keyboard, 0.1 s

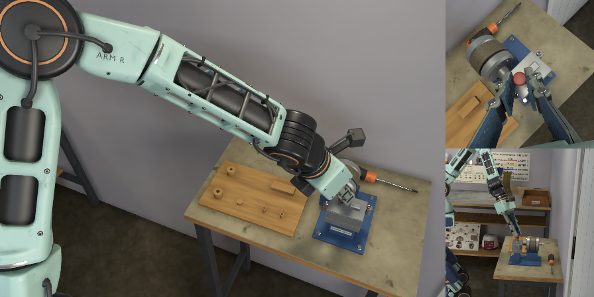R 195 631 480, 45 85 28, 55 -1 -84, 19. Base. Camera 773, -5 71 70, 100 8 0

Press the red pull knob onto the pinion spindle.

> r1 x19
